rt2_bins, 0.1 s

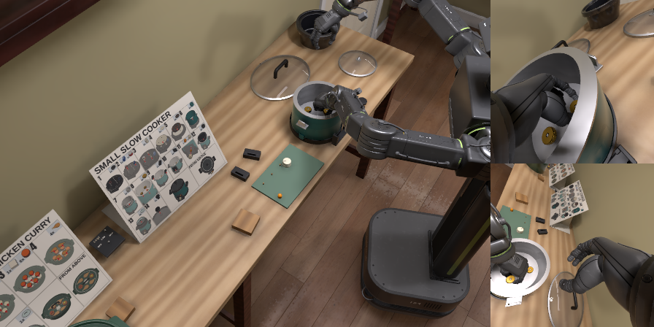R 563 -199 320, -1 0 -100, 87 49 0, 35, tips 13 15 104, 20 63 105, 5 63 105, -8 34 55, -18 33 50. L 515 -137 67, -14 -13 -98, -76 65 2, 8, tips 4 -25 104, 21 -54 105, 5 -37 59, -8 -34 53, -18 -34 47. Base. Camera 568 1144 1399, 12 -59 -80, -98 -19 0

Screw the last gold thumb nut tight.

0 128 128 128 128 128 128 142 128 128 128 128 128 128 128 128 128 128 128 128 128 128 128 128 128 128 128 128 128 255 122 138 130 132 119 132 128 128 128 128 128 128 128 128 128 128 128 128
